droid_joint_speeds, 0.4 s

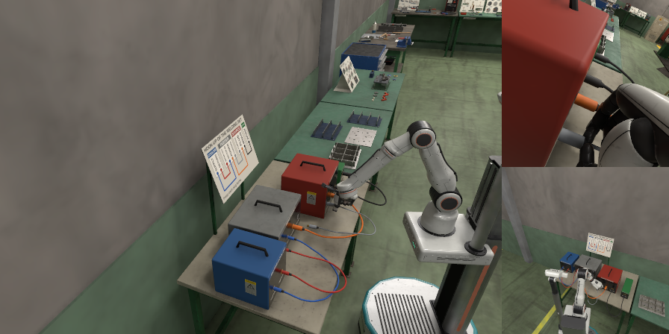R joints 3 23 121 -70 63 136, 525 -183 58, 20 -11 -97, -40 -92 3, 0, tips 23 57 152, 26 77 154, 9 64 89, -14 60 80, -31 59 72. Torso joints 559. Base. Camera 798 1454 1318, 10 -85 -52, -99 -10 -3

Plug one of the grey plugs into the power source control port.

[0.01, 0.03, -0.04, 0.00, 0.00, -0.01, 1.00, -0.002, 0.002, 0.001, 0.000, -0.004, 0.000, 0.000, 0.000, 0.000, 0.000, 0.000, 0.000, 0.000, 0.000, 0.000, 0.000, 0.000, 0.000, 0.000]
